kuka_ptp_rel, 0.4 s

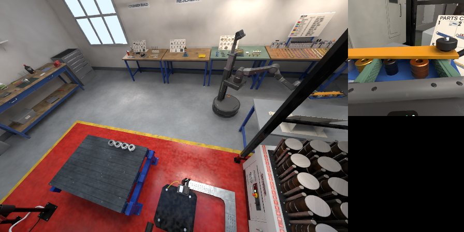R joints -7 73 41 -125 37 -53, 990 40 199, 93 -38 -2, -38 -92 9, 97. Torso joints 416. Base. Camera 797 -1905 1317, -54 34 -77, 64 76 -11

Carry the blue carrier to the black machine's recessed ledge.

PTP_REL {A1 0.02, A2 0.10, A3 -0.29, A4 -1.34, A5 1.21, A6 4.32}
GRIP(102.4)
